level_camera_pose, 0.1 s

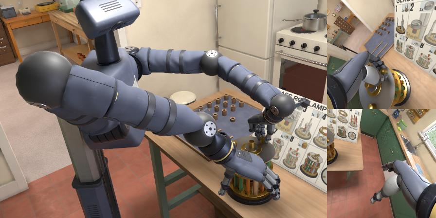R 142 550 541, 0 100 0, 100 0 -3, 96, tips 15 -12 123, 21 106 124, 4 106 125, -13 107 122, -28 104 102. L 297 687 925, 0 100 0, 31 0 -95, 14, tips 16 -30 124, 24 -59 126, 6 -58 125, -10 -41 58, -21 -41 53. Base. Camera 892, -5 49 87, 99 11 0
R536638385500600500600500497096t500500500i500500500m500500500r500500500l500500500 L574672481500600500531500405014t500500500i500500500m500500500r500500500l500500500 B500500500

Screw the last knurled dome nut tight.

R535638385500600500600500497096 L574672482500600500515500401000t499488497i498508497m500505498r500499498l500499499
